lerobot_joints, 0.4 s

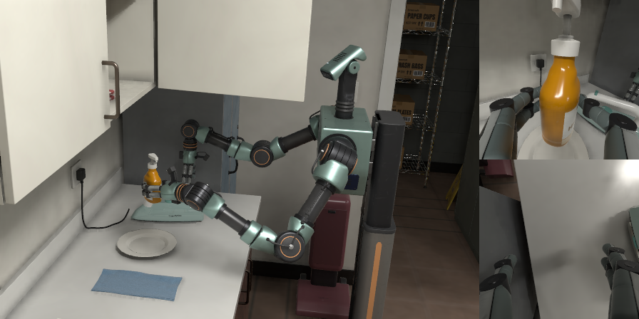R joints 54 0 57 0 -111 -90, 657 -237 70, 0 0 -100, 0 100 0, 126, tips 0 -75 146, 12 74 147, -12 74 147. L joints 23 30 99 -106 50 -126, 683 250 243, 80 -59 -16, -59 -81 1, 44, tips 0 34 145, 12 -26 146, -12 -27 146. Torso joints 718. Camera 198 1967 982, 11 -94 -34, -99 -13 4
{"right_j1.pos": 54.1, "right_j2.pos": 0.0, "right_j3.pos": 56.7, "right_j4.pos": -0.1, "right_j5.pos": -110.7, "right_j6.pos": -90.0, "right_grip.pos": 100, "right_thumb_x.pos": 0.0, "right_thumb_y.pos": -74.9, "right_thumb_z.pos": 145.6, "right_index_x.pos": 11.5, "right_index_y.pos": 73.6, "right_index_z.pos": 146.7, "right_middle_x.pos": -11.5, "right_middle_y.pos": 73.6, "right_middle_z.pos": 146.7, "left_j1.pos": 23.4, "left_j2.pos": 29.5, "left_j3.pos": 98.7, "left_j4.pos": -106.0, "left_j5.pos": 49.9, "left_j6.pos": -125.5, "left_grip.pos": 35, "left_thumb_x.pos": 0.0, "left_thumb_y.pos": 34.2, "left_thumb_z.pos": 145.0, "left_index_x.pos": 11.5, "left_index_y.pos": -26.3, "left_index_z.pos": 146.0, "left_middle_x.pos": -11.5, "left_middle_y.pos": -27.2, "left_middle_z.pos": 146.4, "t1.pos": 717.7}

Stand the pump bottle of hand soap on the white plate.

{"right_j1.pos": 54.0, "right_j2.pos": 0.0, "right_j3.pos": 56.8, "right_j4.pos": -0.1, "right_j5.pos": -110.7, "right_j6.pos": -90.0, "right_grip.pos": 100, "right_thumb_x.pos": 0.0, "right_thumb_y.pos": -74.9, "right_thumb_z.pos": 145.6, "right_index_x.pos": 11.5, "right_index_y.pos": 73.6, "right_index_z.pos": 146.8, "right_middle_x.pos": -11.5, "right_middle_y.pos": 73.6, "right_middle_z.pos": 146.8, "left_j1.pos": 19.9, "left_j2.pos": 24.6, "left_j3.pos": 94.4, "left_j4.pos": -106.5, "left_j5.pos": 45.9, "left_j6.pos": -133.5, "left_grip.pos": 23, "left_thumb_x.pos": 0.0, "left_thumb_y.pos": 1.7, "left_thumb_z.pos": 133.2, "left_index_x.pos": 11.5, "left_index_y.pos": -1.4, "left_index_z.pos": 137.1, "left_middle_x.pos": -11.5, "left_middle_y.pos": -1.3, "left_middle_z.pos": 137.4, "t1.pos": 717.7}
